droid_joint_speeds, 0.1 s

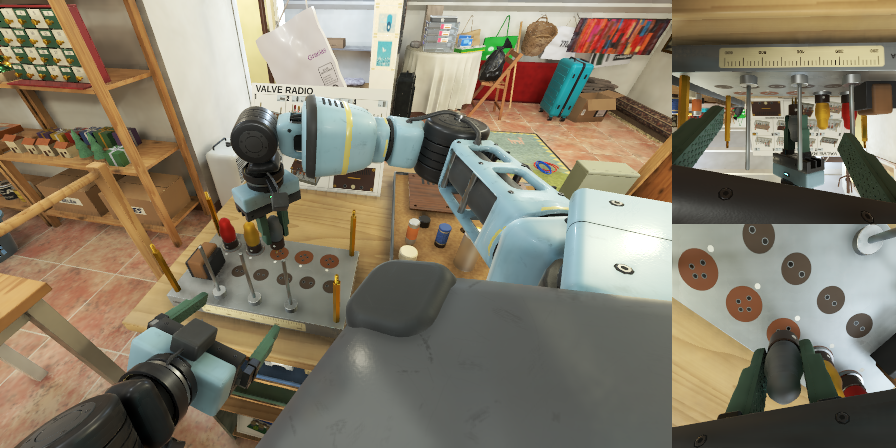R joints 111 60 -80 101 88 -95 55, 509 -348 938, 0 0 -100, 25 97 0, 30. L joints 108 14 -99 117 -156 40 -129, 411 -170 955, 33 -83 -45, 94 26 20, 110. Torso joints 406. Base. Head -55 40. Camera 162 -70 1321, 44 -63 -64, -82 -57 0

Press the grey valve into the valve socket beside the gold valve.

[-0.02, 0.02, 0.00, 0.00, -0.01, 0.02, 0.03, 0.79, 0.00, 0.00, 0.00, 0.00, 0.00, 0.00, 0.00, 0.00, 0.000, 0.000, 0.000, 0.00, 0.00, 0.00]
